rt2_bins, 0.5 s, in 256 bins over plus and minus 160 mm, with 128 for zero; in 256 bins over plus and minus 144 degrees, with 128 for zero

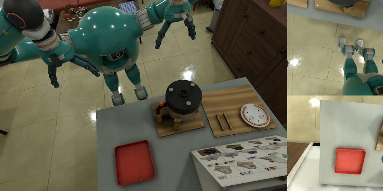R 449 -144 398, 0 0 -100, 0 100 0, 126, tips 0 -75 146, 12 74 147, -12 74 147. L 407 256 390, 0 0 -100, 0 -100 0, 126, tips 0 75 145, 12 -74 147, -12 -74 147. Base. Camera 858 20 784, -53 8 -84, 31 94 -11

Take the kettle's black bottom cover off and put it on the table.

0 128 128 128 128 128 128 0 128 128 128 128 128 128 128 128 128 128 128 128 128 128 128 0 128 128 128 128 128 128 128 128 128 152 169 125
